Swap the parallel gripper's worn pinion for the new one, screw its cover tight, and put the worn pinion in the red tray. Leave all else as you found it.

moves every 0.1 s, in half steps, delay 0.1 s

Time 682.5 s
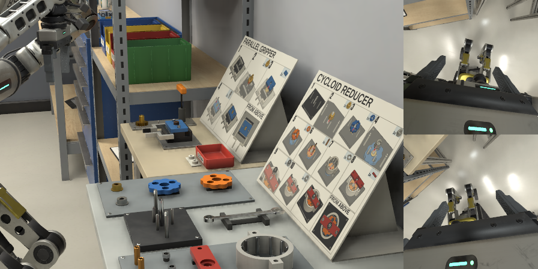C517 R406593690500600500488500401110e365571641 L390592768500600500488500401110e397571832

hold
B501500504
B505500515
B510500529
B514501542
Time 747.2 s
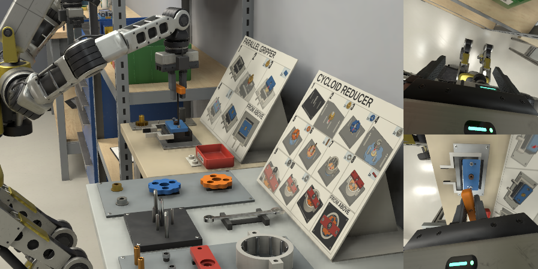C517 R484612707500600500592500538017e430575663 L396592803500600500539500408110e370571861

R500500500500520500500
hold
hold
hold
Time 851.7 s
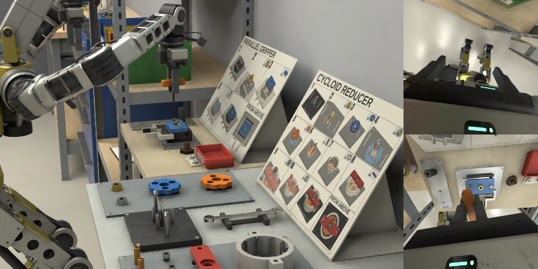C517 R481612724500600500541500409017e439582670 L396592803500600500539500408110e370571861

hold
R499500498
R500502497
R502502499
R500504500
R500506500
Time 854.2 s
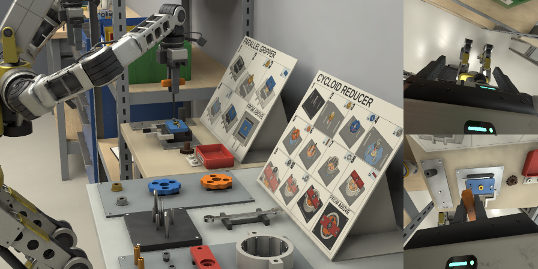C517 R480612724500600500541500409017e439582670 L396592803500600500539500408110e370571861

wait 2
R501500502
hold
R501502502
R500502500
R499504498
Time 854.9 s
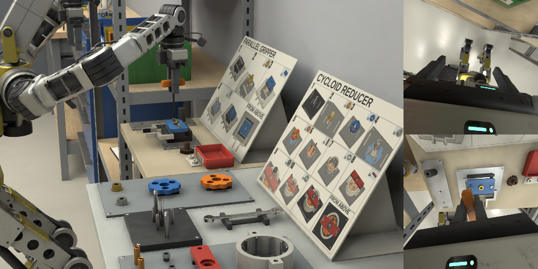C517 R481612724500600500541500409017e440582670 L396592803500600500539500408110e370571861

hold
R500504500
hold
R500502500
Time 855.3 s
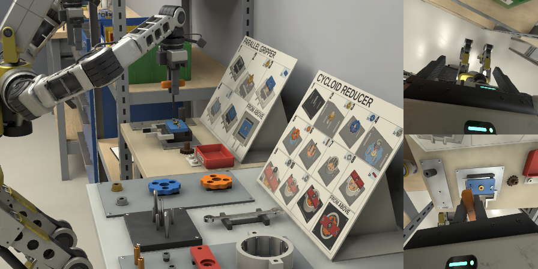C517 R480613724500600500541500409017e440582670 L396592803500600500539500408110e370571861

hold
R500502500
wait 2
R500502500500508500500
R500502500500518500500
R498504501500526500500e496494498
R497504500500534500500
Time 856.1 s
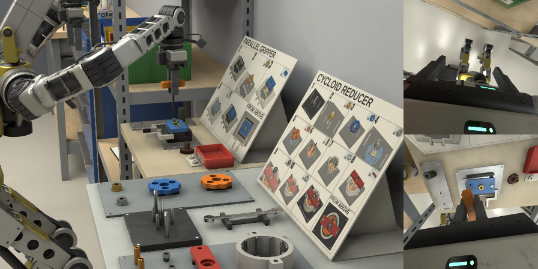C517 R480613724500600500533500406017e439581669 L396592803500600500539500408110e370571861

R499504498500544500500
R502504499501554502500
R503504500500564503500
R501504502498574501500e493490500
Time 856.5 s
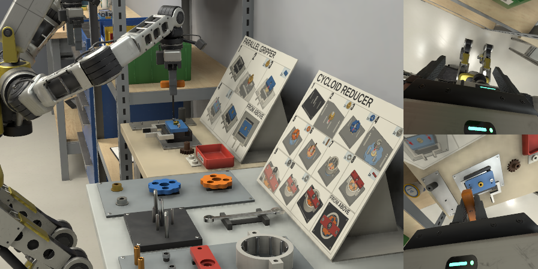C517 R480613724500600500497500400017e439581670 L396592803500600500539500408110e370571861

R500504500500588500500
R502504499500598500500
R500504500500602500500
R500504500500604500500e492488499
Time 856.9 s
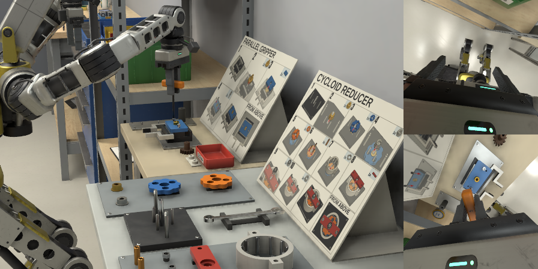C517 R481613724500600500435500424017e438579670 L396592803500600500539500408110e370571861

R501504502500606500500
R501504502500606500500
R501504502500606500500e492488499
R500504500502606499500
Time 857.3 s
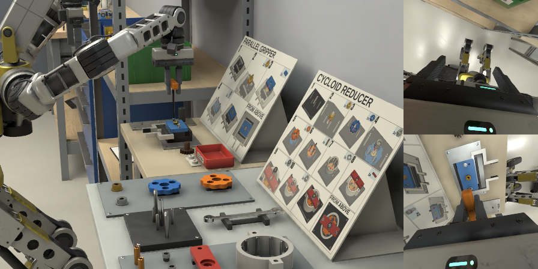C517 R480613724500600499401500484017e437577670 L396592803500600500539500408110e370571861

R500504500502606499500
R503502500500606500500e492488503
R501502502500606500500
R501502502499606498500e490484503
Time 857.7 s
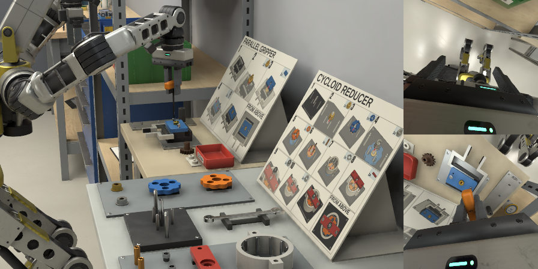C517 R480613724500600500420500560017e435574670 L396592802500600500539500408110e370571861

R500502500500606497500
R500502500502604499500
R503502500500604500500
R503502500500604500500
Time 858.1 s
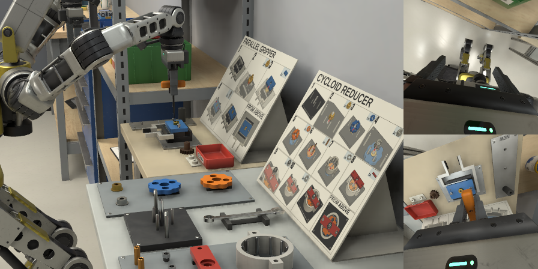C517 R480613724500600500497500600017e433570671 L396592802500600500539500408110e370571861

R503502500500606500500e502504499
R503502500500606500500
R503502500500602500500e500502500
R501502502499598498500e502506496
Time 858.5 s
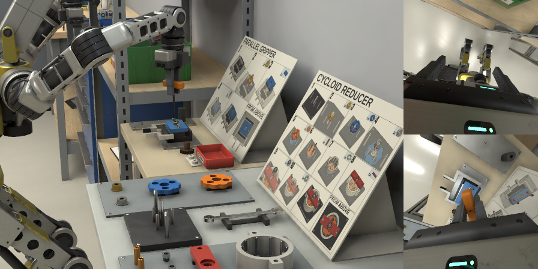C517 R480613724499600500570501571017e433570671 L396592803500600500539500408110e370571861

R501502502499590498500
R502502499502580499500
R502502499502564499500
R503502500500546500500
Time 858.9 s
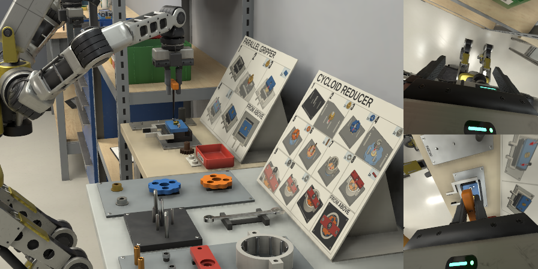C517 R480613724500600500599500514017e433570671 L396592803500600500539500408110e370571861

R500502500499534498500
R500502500499524498500
R503502500500512500500
R503502500500504500500
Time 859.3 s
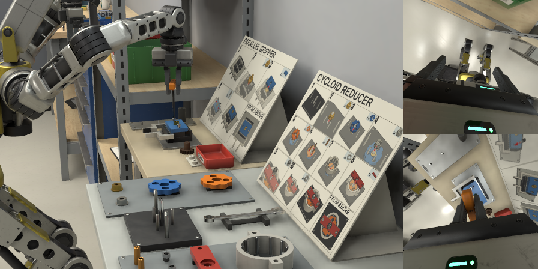C517 R480613724500600500600500491017e432569672 L396592803500600500539500408110e370571861

R500502500
hold
hold
R502500499
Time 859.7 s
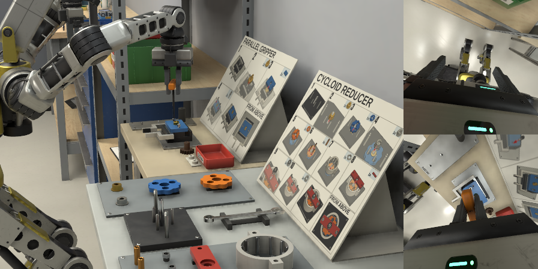C517 R480613724500600500599500489017e432569672 L396592803500600500539500408110e370571861

R502496499
R502494499
R501490502
hold
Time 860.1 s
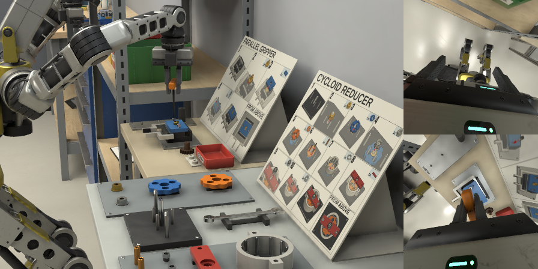C517 R481612724500600500599500490017e432569672 L396592803500600500539500408110e370571861

R500496500
R500498500500494500500
R500498500500482500500
R500500500500458500500
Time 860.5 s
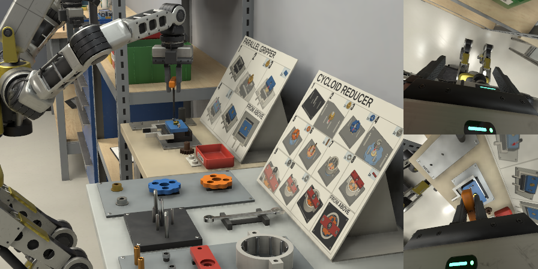C517 R481611724500600500600500496017e432569672 L396592803500600500539500408110e370571861

R500500500500436500500
R499502498500414500500
R499502498500400500500e508512497
R500500500500396500500
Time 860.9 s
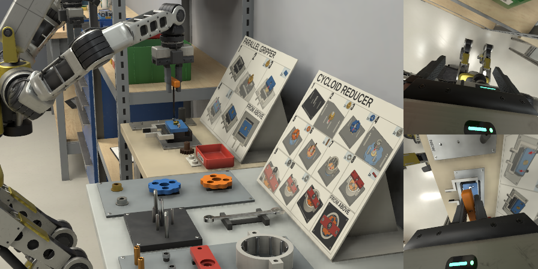C517 R480612724500600500588500547017e434571671 L396592803500600500539500408110e370571861

R501498502500394500500
R500500500500394500500
R500500500500394500500e506510498
R500500500500394500500
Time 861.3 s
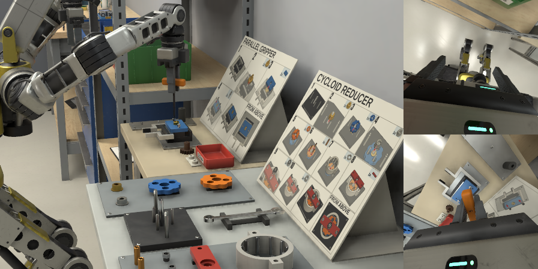C517 R481612724500600500517500599017e436575670 L396592803500600500539500408110e370571861

R500500500500394500500
R500502500500394500500
R500500500500394500500e504508499
R500500500500394500500
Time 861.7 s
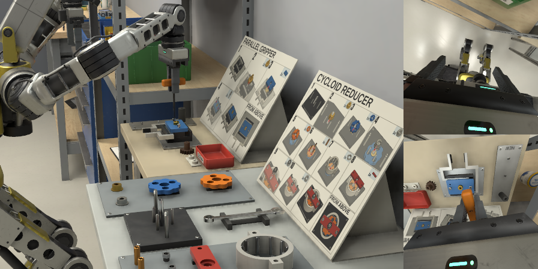C517 R481612724500600500440500580017e437578670 L396592803500600500539500408110e370571861

R500498500500394500500
R500500500500394500500
R500500500500392500500e503506500
R500500500500392500500
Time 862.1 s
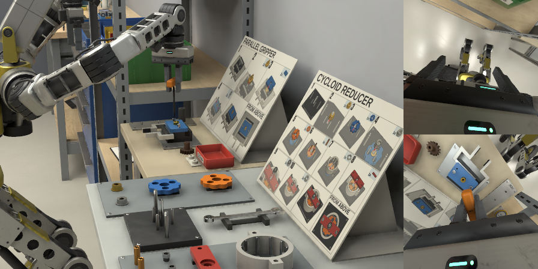C517 R481612724500600500402500521017e439580670 L396592803500600500539500408110e370571861

R498500501500394500500
R499500498500394500500
R500500500500394500500e504508499
R500500500500394500500e497492500
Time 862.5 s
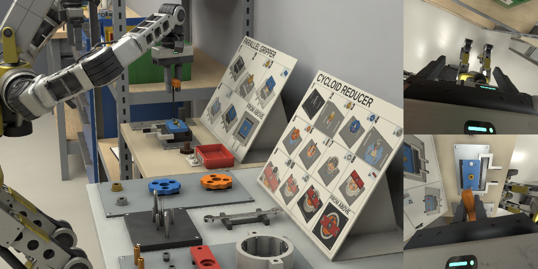C517 R481611724500600500424500435017e440582670 L396592802500600500539500408110e370571861

R500500500500394500500
R501498502500394500500e501500502
R500500500500396500500
R500500500500404500500e497492502
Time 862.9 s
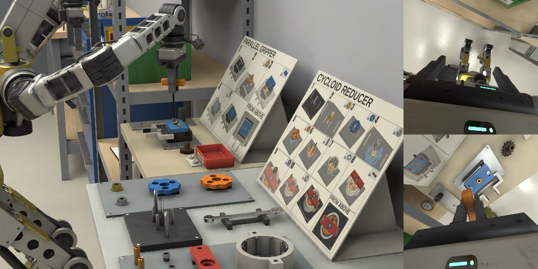C517 R481611724500600500494500400017e440582670 L396592803500600500539500408110e370571861

R500502500500418500500
R501500502500438500500
R500502500500458500500
R499502498500478500500
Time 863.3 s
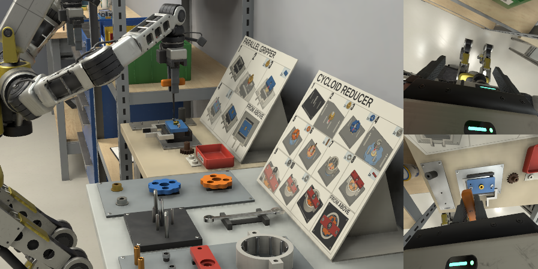C517 R481612724500600500542500409017e440582670 L396592803500600500539500408110e370571861

R499502498
hold
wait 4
R500502500
hold
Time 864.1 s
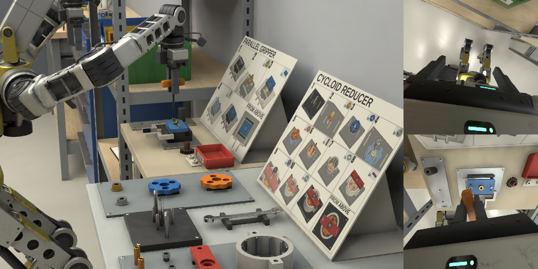C517 R480612724500600500545500411017e440582670 L396592803500600500539500408110e370571861

R502504499
R502504499
R502506499
R500504500
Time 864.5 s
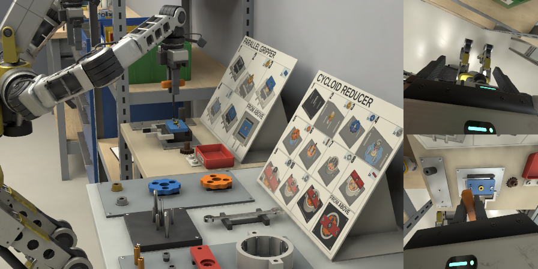C517 R481613724499600500545501411017e440583670 L396592803500600500539500408110e370571861

R500504500
hold
hold
R502504499500506500500
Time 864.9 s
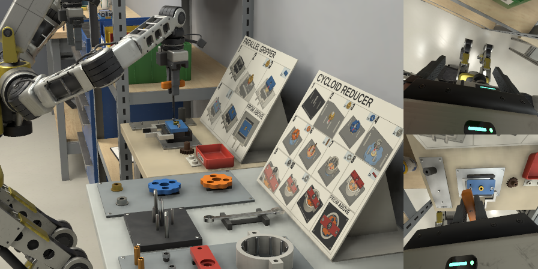C517 R480613724500600500545500411017e440583670 L396592803500600500539500408110e370571861

R502504499500514500500
R500504500499528498500
R500504500499542498500e497494500
R502504499500556500500
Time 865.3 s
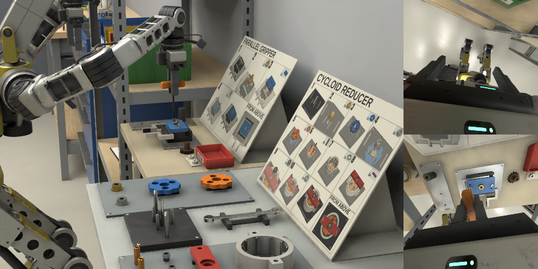C517 R480613724500600500526500403017e439582669 L396592803500600500539500408110e370571861

R502504499500570500500
R502504499500584500500e493486500
R503504500500596500500
R503504500500600500500
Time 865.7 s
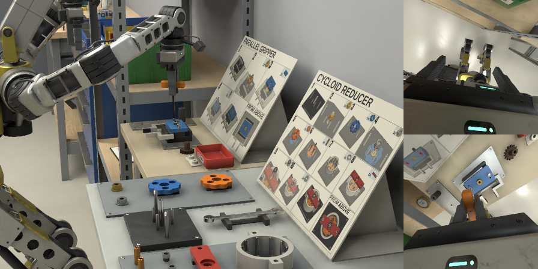C517 R481613724500600500465500406017e438580669 L395592803500600500539500408110e370571861

R501504502499602498500
R501504502499602498500
R502504499500602500500e493488500
R502504499502604499500
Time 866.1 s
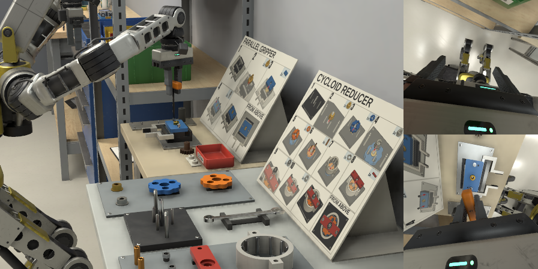C517 R481613724500600500410500457017e437578670 L396592803500600500539500408110e370571861

R502502499500604500500
R502502499500602500500e493488500
R501502502499602498500
R500502500499602498500
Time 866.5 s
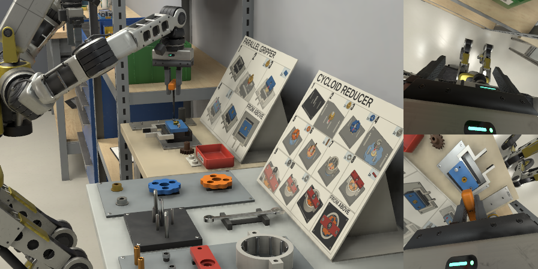C517 R481613724499600500403499524017e436576670 L396592803500600500539500408110e370571861

R501502502499600498500e491486501
R503502500500600500500
R503502500500602500500
R500502500500602497500e490484503
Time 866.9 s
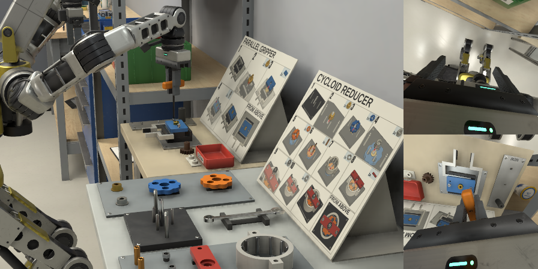C517 R480613724499600500457500590017e435573671 L396592803500600500539500408110e370571861

R503502500499600498500
R503502500499600498500e498498501
R503502500499602498500
R500502497500602497500
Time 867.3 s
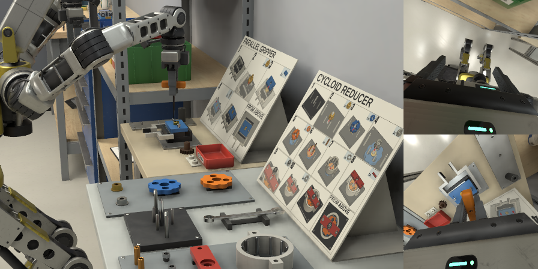C517 R480613724499600500532500595017e433571671 L396592803500600500539500408110e370571861

R502502499499602498500e499502496
R502502499500600500500
R502502499500598500500e500500500
R502502499499588498500
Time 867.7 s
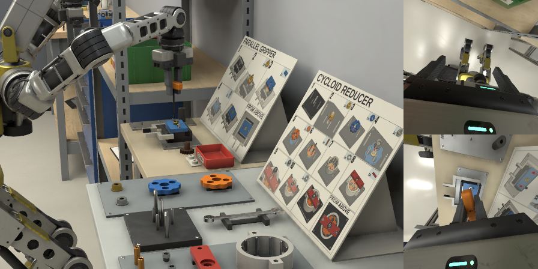C517 R480613724500600500589500546017e433571671 L396592803500600500539500408110e370571861

R500502500499576498500
R502502499500562500500
R502502499500548500500
R502502499500534500500
